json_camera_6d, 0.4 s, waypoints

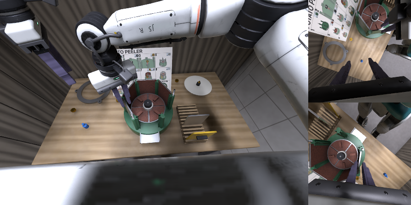R -121 -2 432, 0 56 83, -83 46 -31, 18. L -312 -102 375, 0 56 83, 56 69 -46, 70. Base. Head -3 56. Camera 598, 0 -56 -83
{"right": {"position": [-0.121, -0.002, 0.432], "rotation": [0.560, 0.688, -0.461, -0.828, 0.464, -0.313], "gripper": 0.018}, "left": {"position": [-0.312, -0.102, 0.375], "rotation": [0.832, -0.460, 0.312, 0.555, 0.690, -0.464], "gripper": 0.070}, "base": [0.000, 0.000, 0.000], "head": [-0.052, 0.977]}

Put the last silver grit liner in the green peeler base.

{"right": {"position": [-0.088, -0.022, 0.403], "rotation": [0.644, 0.634, -0.428, -0.765, 0.537, -0.354], "gripper": 0.018}, "left": {"position": [-0.312, -0.102, 0.375], "rotation": [0.832, -0.459, 0.312, 0.555, 0.690, -0.464], "gripper": 0.070}, "base": [0.000, 0.000, 0.000], "head": [-0.050, 0.976]}
